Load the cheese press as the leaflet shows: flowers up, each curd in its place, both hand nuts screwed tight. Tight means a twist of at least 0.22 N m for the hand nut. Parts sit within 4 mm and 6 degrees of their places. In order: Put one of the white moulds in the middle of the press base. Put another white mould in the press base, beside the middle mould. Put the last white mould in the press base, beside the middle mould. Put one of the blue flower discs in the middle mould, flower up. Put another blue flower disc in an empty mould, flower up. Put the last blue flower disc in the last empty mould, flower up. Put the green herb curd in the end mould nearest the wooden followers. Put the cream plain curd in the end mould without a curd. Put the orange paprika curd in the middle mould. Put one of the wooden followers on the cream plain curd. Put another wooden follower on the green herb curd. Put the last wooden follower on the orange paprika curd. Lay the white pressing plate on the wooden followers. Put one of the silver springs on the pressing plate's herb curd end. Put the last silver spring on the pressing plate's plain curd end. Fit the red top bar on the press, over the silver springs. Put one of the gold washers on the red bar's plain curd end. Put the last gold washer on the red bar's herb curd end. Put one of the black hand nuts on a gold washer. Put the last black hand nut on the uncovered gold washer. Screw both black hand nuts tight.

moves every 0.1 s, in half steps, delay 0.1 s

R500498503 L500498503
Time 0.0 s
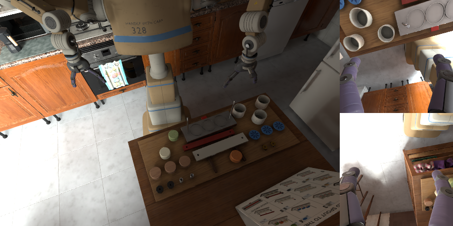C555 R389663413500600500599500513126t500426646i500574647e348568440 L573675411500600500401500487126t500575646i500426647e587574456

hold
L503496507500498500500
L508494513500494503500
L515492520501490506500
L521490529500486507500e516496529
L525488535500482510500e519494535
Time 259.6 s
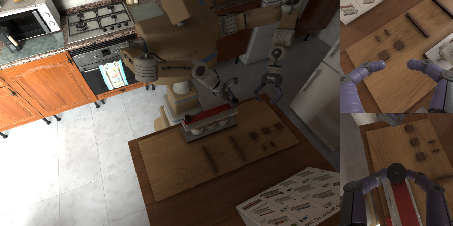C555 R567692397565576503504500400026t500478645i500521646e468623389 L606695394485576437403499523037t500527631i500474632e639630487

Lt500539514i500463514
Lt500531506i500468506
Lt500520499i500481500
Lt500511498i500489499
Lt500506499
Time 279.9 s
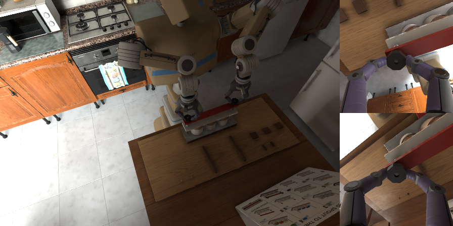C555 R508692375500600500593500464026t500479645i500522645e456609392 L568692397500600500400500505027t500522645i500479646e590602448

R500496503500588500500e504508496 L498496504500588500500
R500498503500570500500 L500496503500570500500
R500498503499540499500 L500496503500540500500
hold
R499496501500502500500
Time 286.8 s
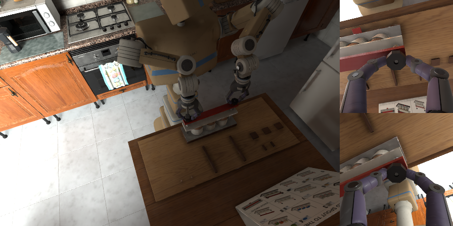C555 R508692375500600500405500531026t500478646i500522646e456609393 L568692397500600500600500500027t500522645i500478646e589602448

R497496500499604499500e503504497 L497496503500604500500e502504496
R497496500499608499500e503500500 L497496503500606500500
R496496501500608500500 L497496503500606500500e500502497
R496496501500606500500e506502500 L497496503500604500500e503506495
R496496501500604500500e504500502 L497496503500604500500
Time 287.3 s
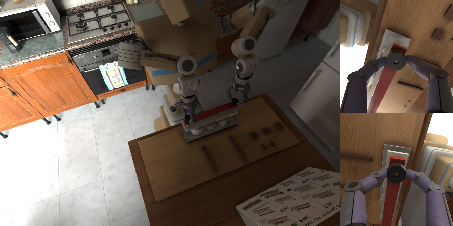C555 R508692375500600500463500593026t500479646i500522646e456609392 L568692397500600500564500423027t500522645i500478646e589602448

R496496501500604500500e504496504 L497496503499604501500e500502497
R497496503500604500500 L497496503500604500500e502506496
R497496503500606500500i500463481e504500502 L497496503500608500500e500506494
R497496503500606500500 L497496503499608499500e499504496
R497496503500606500500e504500502 L497496503500604500500
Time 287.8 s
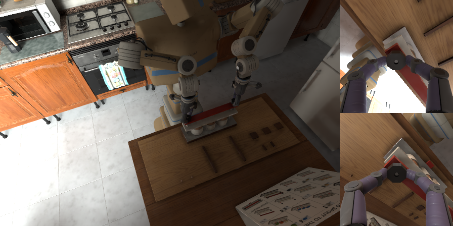C555 R508692375500600500562500578026t500479646i500522646e457609392 L568692397500600500464500407027t500522645i500478646e590602448

R497496503500608500500 L497496503500606500500e497502497
R497496503500606500500e504500502 L497496503500606500500
R497496503500606500500 L498496504500606500500e502504496
R498496504499606499500e504500502 L498496504500606500500e504506496
R498496504500606500500 L498496504500606500500
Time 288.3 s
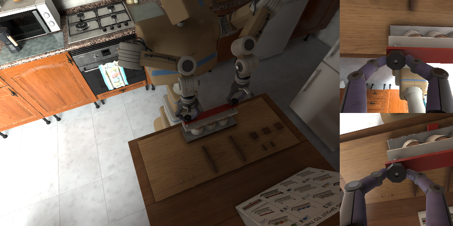C555 R508692375500600500600500491026t500479646i500522646e456609392 L568692397500600500403500477027t500521645i500478646e590602448

R498496504500604500500e504500502 L498496504500604500500e500504497
R498496504500604500500 L498496504500604500500
R498496504500590500500 L500496503500590500500
R500496503500570500500e504500502 L500496503500572500500
R500496503500540500500 L500496503500540500500
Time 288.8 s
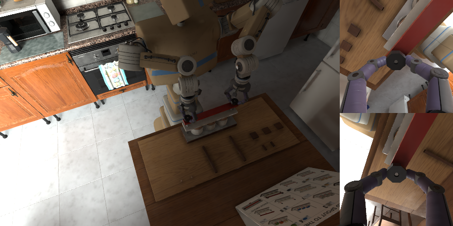C555 R508692375500600500561500421026t500479646i500522646e456610392 L568692397500600500418500557027t500521645i500478646e588600449

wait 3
Rt500513496i500480493 Lt500487495i500519493
Rt500501500i500499500 Lt500501500i500501500
Rt500498500i500502500 Lt500502500i500498500
Rt500496500i500504500 Lt500504500i500496500
Rt500492499i500508499 Lt500507500i500493500
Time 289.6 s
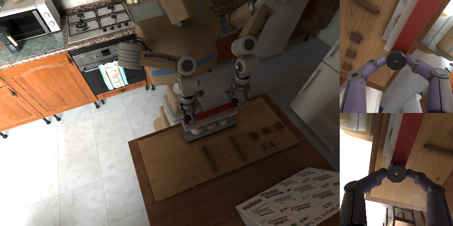C555 R508692375500600500556500417030t500476646i500523647e457609392 L568692397500600500421500562031t500524646i500476647e588600449

Rt500492500i500508500 Lt500508500i500493500
Rt500495500i500505500 Lt500505500i500495500
Li500498500
R497498503500486500500 L498498504500486500500
R497498503500462500500 L497498503500462500500
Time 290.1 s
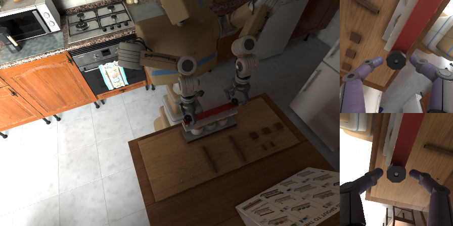C555 R508692375500600500556500417046t500468646i500531647e457609392 L568692397500600500421500562046t500531646i500469646e588600449

R500498503500436500500 L499498501500436500500
R500498503500412500500e506486513 L500496503500412500500
R499498501500398500500 L500498503500398500500
R499496501500394500500 L500498503499394501500
R500496503500394500500e508482517 L499498501500394500500
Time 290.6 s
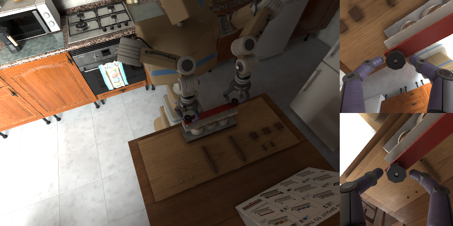C555 R508692375500600500597500475046t500468646i500531647e457606395 L568692397500600500400500494046t500531646i500469646e592604447

R498498504500394500500 L499496501500394500500
R497498503500394500500 L497498503500394500500
R500498503500396500500 L498498504500396500500
R500496503500396500500 L500498503500396500500
R499496501500394500500e503502500 L500498503500394500500e500512492
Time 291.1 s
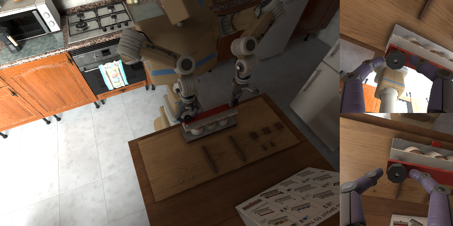C555 R508692375500600500582500558046t500468646i500531647e458602398 L568692397499600500440499420046t500531646i500469646e595608445

R499498501500394500500 L499498501501394499500e493504495
R497498503500394500500e502506496 L497498503501394499500e493502495
R498496504500394500500 L497498503500394500500e496502496
R498498504500394500500e503504497 L500498503500394500500e497502497
R500498503500394500500e502506496 L500498503500394500500e497502497
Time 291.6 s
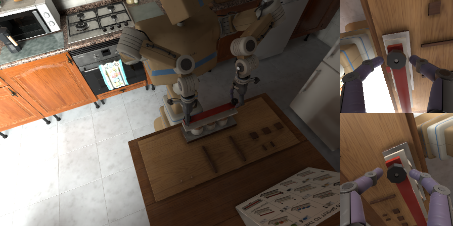C555 R508692375500600500498500600046t500468646i500531647e458602399 L567692397500600500532500405046t500531646i500469646e595609444

R499498501500394500500 L500496503500394500500e496500498
R499498501500394500500e503504497 L500496503500394500500
R498498504500396500500 L498498504500396500500e497502497
R500498503500394500500e503504497 L498498504500394500500
R499496501500394500500e502506496 L500496503500394500500e496500498
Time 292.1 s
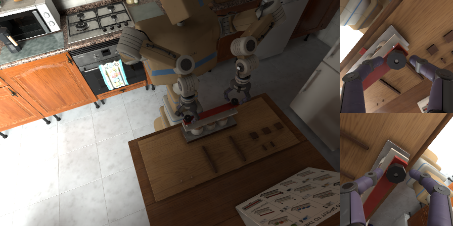C555 R508692375500600500411500546046t500468646i500531647e458602399 L568692397500600500599500483046t500531646i500469646e595609444

R499498501500394500500 L500498503500394500500e497502497
R497498503500392500500e501502499 L499498501500394500500e496500498
R498498504500394500500e502504496 L497498503500394500500
R500498503500396500500e502504496 L498498504500394500500e499502499
R499496501500392500500e503504497 L500498503500392500500
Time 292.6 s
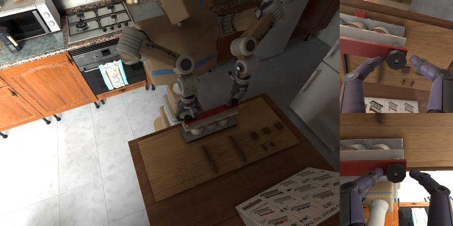C555 R508692375500600500411500454046t500468646i500531647e458602399 L568692397500600500570500571046t500531646i500469646e595609444

R499496501500392500500 L500496503499392501500e497500500
R500498503500406500500 L500498503499406501500
R498498504500420500500 L498496504500420500500e499504496
R500498503500446500500 L500498503500446500500
R499498501500476500500 L499498501500476500500
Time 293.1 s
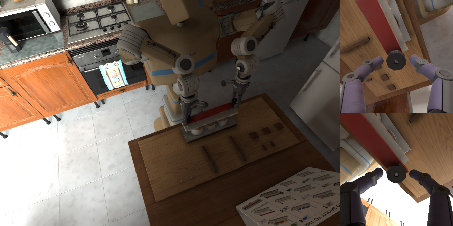C555 R508692375500600500471500404046t500468646i500531647e459600401 L568692397500600500498500600046t500531646i500469646e596610444

L499498501500494500500
hold
L498498504
hold
hold
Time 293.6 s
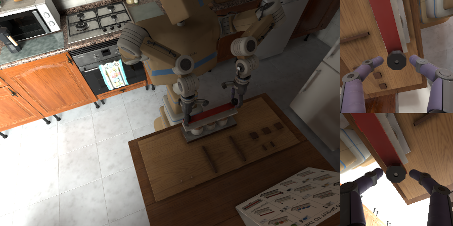C555 R508692375500600500482500402046t500468646i500531647e459600401 L568692397500600500487500599046t500531646i500469646e596610443

Rt500512500i500488500 Lt500489500i500512500
hold
Rt500512500i500488500 Lt500489500i500512500
Rt500504498i500493497 Lt500498499i500505498
Rt500513494i500480491 Lt500489496i500518493
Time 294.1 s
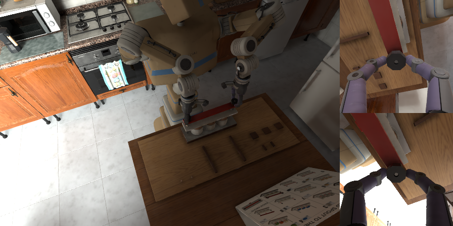C555 R508692375500600500482500402029t500477647i500523647e459600401 L568692397500600500487500599030t500523646i500477647e596610443

Rt500522490i500468484 Lt500480491i500531485
R500496503499512499500t500523490i500468484 L500496503500514500500t500476489i500535482
R500496503499538499500t500524489i500468484 L500496503500538500500t500474489i500536482
R500496503500566500500t500526489i500465483 L500496503500566500500t500475489
R499494501500588500500t500525489 L500496503500588500500
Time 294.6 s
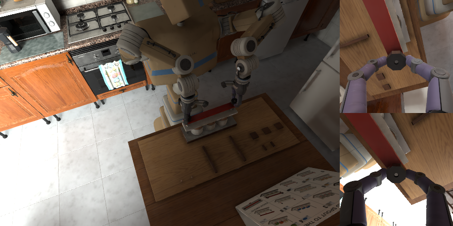C555 R508692375500600500464500407027t500478645i500521646e459601400 L568692397500600500506500600027t500522645i500479646e595609444

R499496501500600500500 L500496503500600500500e485482508
R499496501499606499500 L499496501499604499500
R499496501499608499500 L499496501500608500500
R499496501500606500500 L499496501500606500500
R499496501500604500500 L499496501500604500500e484484509
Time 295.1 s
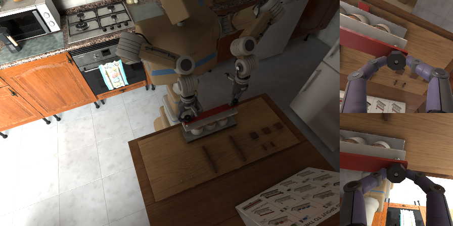C555 R508692375501600499407500464026t500478645i500521646e457604396 L568692397500600500578500563027t500522645i500479646e593606446

R499496501500604500500 L499496501500606500500
R499496501500606500500 L499496501500606500500
R499496501500606500500 L499496501500606500500e493496501
R499496501500606500500e503508495 L499496501500606500500e499502499
R497496503500608500500e501502499 L499496501500606500500
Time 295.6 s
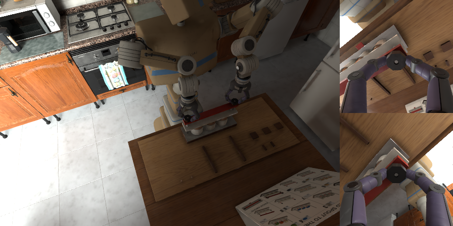C555 R508692375500600500417500556026t500478645i500521646e457609392 L568692397500600500596500472027t500522645i500479646e590602448

R497496503500606500500e503498503 L497496503500606500500e499502499
R497496503500604500500 L497496503499606501500
R497496503500606500500e503500500 L497496503499606501500e500502497
R497496503500608500500 L497496503499608499500e497502497
R497496503500606500500e504500502 L497496503499606499500
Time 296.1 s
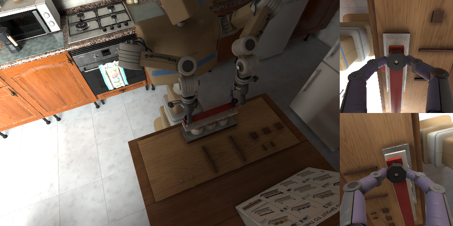C555 R508692375500600500509500600026t500478645i500521646e457610392 L568692397500600500522500402027t500522645i500479646e590602448

R497496503500606500500 L497496503500606500500e496504496
R497496503500604500500e504498502 L497496503500604500500
R497496503500608500500e503496503 L497496503500608500500e500506494
R497496503497608500500e504498502 L497496503500608500500e500506494
R497496503500604500500e504504499 L497496503500604500500e499506496
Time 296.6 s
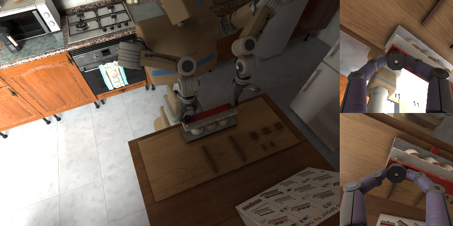C555 R508693375500600500583500556026t500478645i500521646e456609392 L568692397500600500438500421027t500522645i500479646e589601448

R497496503500606500500e504504499 L497496503500606500500e499504496
R498496504500608500500e504502499 L498496504500606500500
R498496504500608500500e504502499 L498496504500606500500e499504496
R498496504500604500500e503502500 L498496504500604500500
R498496504500596500500e504502502 L498496504500598500500
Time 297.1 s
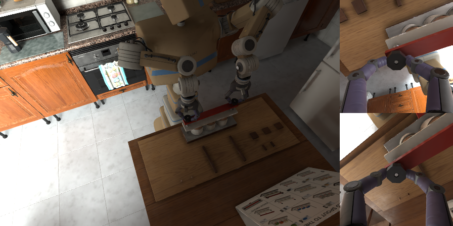C555 R508693375500600500593500464026t500478645i500522646e456609392 L568692397500600500400500505027t500522645i500478646e589601448

R498496504500580500500 L498496504500582500500
R500496503500556500500 L498496504500556500500
R500496503500526500500 L500496503500524500500
hold
hold
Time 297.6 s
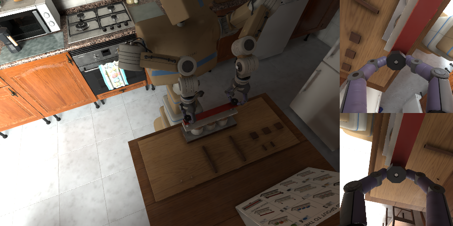C555 R508693375500600500555500417026t500478645i500521646e456611391 L568692397500600500421500562027t500522645i500478646e587600449

hold
hold
R500494503
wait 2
Rt500513496i500481493 Lt500487495i500519493
Rt500501500i500499500 Lt500499500i500501500
Rt500498500i500502500 Lt500502500i500498500
Rt500496500i500504500 Lt500504500i500496500
Rt500493500i500508500 L500496503t500508500i500493500
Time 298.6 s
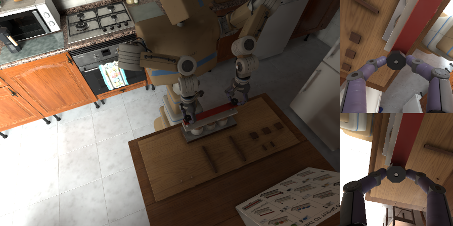C555 R508692375500600500556500417032t500475646i500524646e457610391 L568692397500600500421500562032t500525646i500476646e587600449

Rt500492500 Lt500508500i500492500
Rt500495500 Lt500505500i500495500
hold
R498498504500486500500 L498498504500488500500
R498498504500462500500 L498498504500462500500
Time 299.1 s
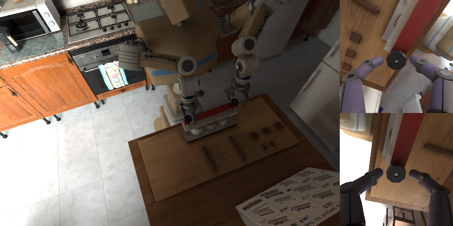C555 R508692375500600500556500417046t500468646i500531646e457610392 L568692397500600500421500561046t500532646i500469646e587600449

R498498504500434500500e504488510 L500498503500434500500
R499498501500410500500 L500498503500412500500
R499496501500400500500 L500496503500400500500
R500496503500396500500 L500498503500394500500
R500498503500396500500e506482516 L500498503499396499500
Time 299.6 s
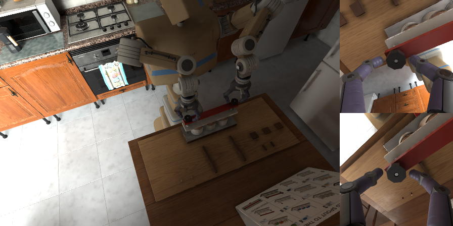C555 R508692375500600500599500484046t500468646i500531646e457607394 L568692397500600500401500484046t500532646i500469646e591603447

R497498503500392500500 L498498504499394499500
R497496503500394500500 L500496503500396500500
R500498503500394500500 L499498501500394500500
R500498503500394500500 L499498501500394500500
R499498501500394500500 L498498504500394500500
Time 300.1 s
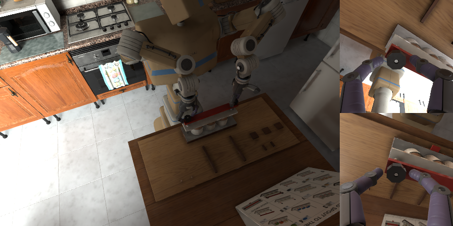C555 R508692375500600500568500574046t500468646i500531646e458602399 L568692397500600500458500409046t500532646i500469646e595608445

R497496503500396500500e501502499 L498498504500396500500e502510493
R498496504500396500500 L498498504500396500500e495502497
R499498501500394500500e503504497 L497498503500396500500e493498498
R499498501500392500500e502506496 L498498504500394500500
R500498503500396500500 L500498503500396500500e495500497
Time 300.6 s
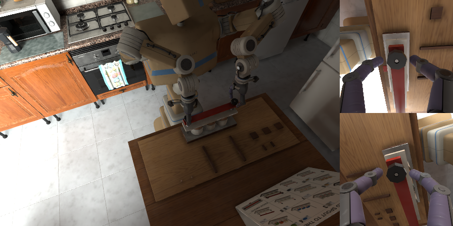C555 R508692375500600500487500599046t500468646i500531646e458602399 L568692397500600499542500409046t500532646i500469646e595609444

R500498503499396499500e501502499 L500498503500394500500
R498496504499394499500e500504494 L498496504500394500500e495500497
R497498503500392500500e502506496 L499498501500394500500
R499498501500394500500e504504499 L499498501500396500500e495502497
R499498501500394500500e504502499 L500498503500394500500
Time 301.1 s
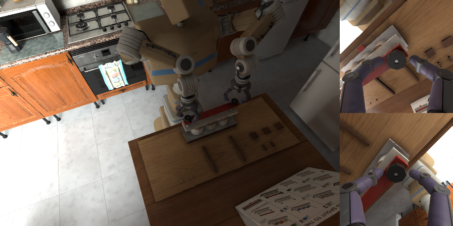C555 R508692375500600500411500545046t500468646i500531646e458602399 L568692397500600500599500483046t500532646i500469646e595609444

R500496503500394500500e503502497 L498496504500394500500e497498500
R500496503500396500500e503504497 L498498504499396501500
R497498503499396499500 L500498503499396501500e499502499
R497498503499394499500e501502499 L500498503500394500500e496502498
R500498503500392500500 L499496501500392500500e493498498
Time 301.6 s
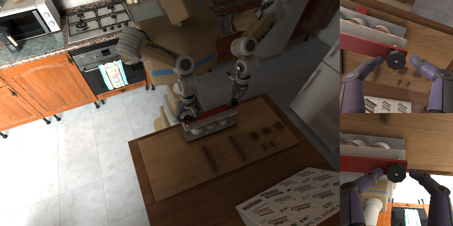C555 R508692375501600500413500451046t500468646i500531646e458602399 L568692397500600500570500572046t500532646i500469646e596609444

R499498501500394500500e506506497 L499498501500394500500
R499496501500404500500 L500498503499404501500
R500498503500420500500 L500498503499422501500e503504497
R500498503499446501500 L500496503500446500500
R498498504500474500500 L498496504500474500500e492494500
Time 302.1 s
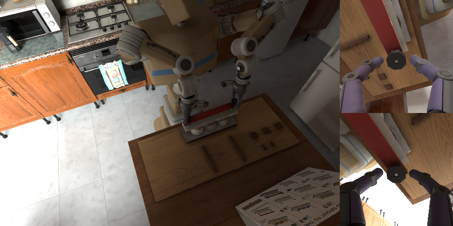C555 R508692375500600500482500402046t500468646i500531646e459600401 L568692397500600500489500599046t500532646i500469646e596610444

hold
hold
R499496501
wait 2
L497500503
hold
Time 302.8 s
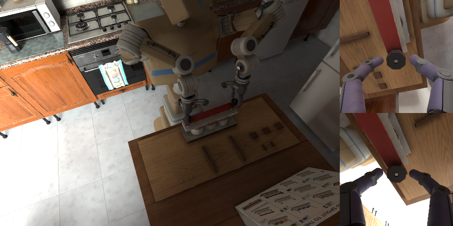C555 R508692375500600500484500401046t500468646i500531646e459600401 L568692397500600500487500599046t500532646i500469646e596609444

hold
L500498503
hold
Rt500506500i500494500 Lt500495500i500506500
Rt500512500i500488500 Lt500489500i500512500
Rt500512500i500488500 Lt500489500i500512500
Rt500502499i500497499 Lt500496501i500504500
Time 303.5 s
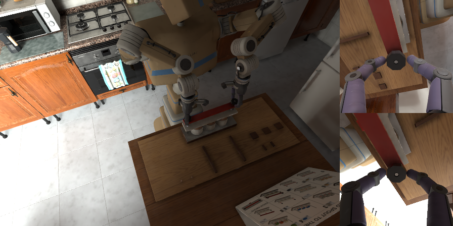C555 R508692375500600500484500401030t500477646i500523647e459600401 L568692397500600500487500599030t500523646i500476647e596609444

Rt500509497i500485495 Lt500495498i500510496
Rt500519492i500472487 Lt500485494i500524490
Rt500525489i500464482 Lt500476489i500536482
hold
R497496503499504499500t500525489i500464482 L498496504500504500500t500476489i500536482
R499496501499528499500 L498496504500522500500
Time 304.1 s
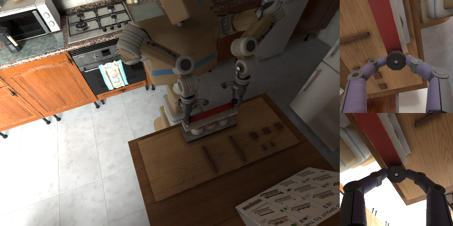C555 R508692375500600500484500401027t500478645i500522646e459600401 L568692397500600500487500599027t500522645i500478646e596609444

R499496501500556500500 L500496503500544500500
R500496503500582500500 L500496503500566500500t500476490
R500498503500600500500 L500496503500582500500
R499496501500610500500 L500496503500588500500e484484506
R499496501500610500500 L500496503500588500500
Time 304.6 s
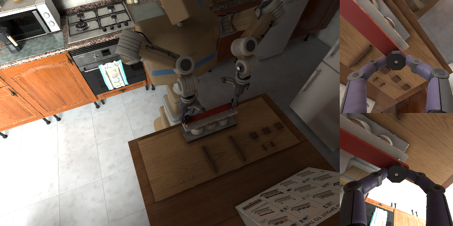C555 R508692375501600500420501440026t500478645i500521646e457604397 L568692397499600500547500588027t500522645i500478646e594607445

R499498501500614500500 L500496503499592499500
R499498501500612500500 L499496501499590499500
R499496501500594500500 L499496501500576500500
R499496501500572500500 L499496501500558500500
R499496501500544500500 L500496503500534500500
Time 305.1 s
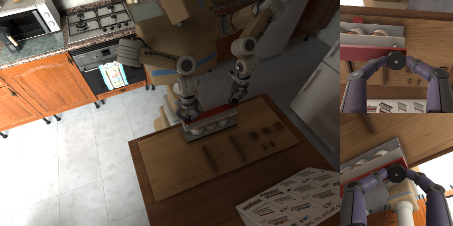C555 R508692375501600500403501524026t500478645i500522646e456608393 L568692397500600500593500535027t500522645i500478646e592604447

hold
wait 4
L499494501
hold
hold
R499496501500526500500 L499494501500528500500e489492502
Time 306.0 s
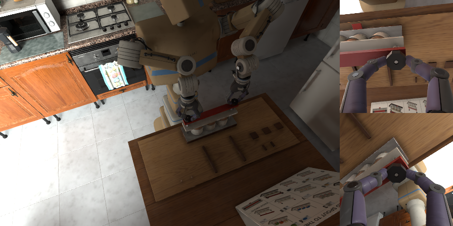C555 R508692375501600500405501531026t500478645i500521646e456609393 L568692397500600500595500531027t500522645i500478646e591604447

R499496501500550500500 L499494501500550500500
R499496501500540500500 L499494501500540500500
hold
hold
hold
